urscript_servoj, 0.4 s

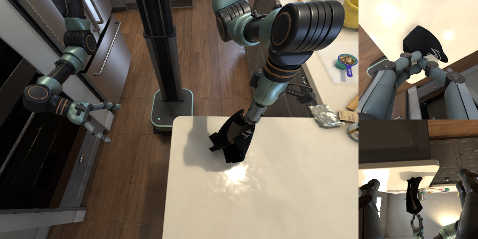R joints 34 3 68 51 -99 -172, 591 -91 1049, 0 74 -67, -100 0 0, 126, tips 0 -75 146, 12 74 147, -12 74 147. L joints 52 22 71 20 -116 143, 636 396 1183, 15 -5 -99, 85 -51 15, 0, tips 0 9 146, 12 -2 148, -12 -3 146. Torso joints 875. Camera 859 242 1586, -47 -11 -88, -6 99 -9
servoj([0.5870, 0.0572, 1.1840, 0.8929, -1.7194, -3.0029]) # right
rq_move(0) # right
set_thumb([0.000, -0.075, 0.146]) # right
set_index([0.012, 0.074, 0.147]) # right
set_middle([-0.012, 0.074, 0.147]) # right
servoj([0.9080, 0.3813, 1.2368, 0.3547, -2.0176, 2.4971]) # left
rq_move(255) # left
set_thumb([0.000, 0.009, 0.146]) # left
set_index([0.012, -0.002, 0.148]) # left
set_middle([-0.012, -0.003, 0.146]) # left
set_torso([0.875])

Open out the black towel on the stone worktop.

servoj([0.5874, 0.0572, 1.1830, 0.8930, -1.7192, -3.0032]) # right
servoj([0.9068, 0.3803, 1.2378, 0.3525, -2.0159, 2.4962]) # left
set_thumb([0.000, 0.003, 0.143]) # left
set_index([0.012, 0.005, 0.145]) # left
set_middle([-0.012, 0.000, 0.145]) # left
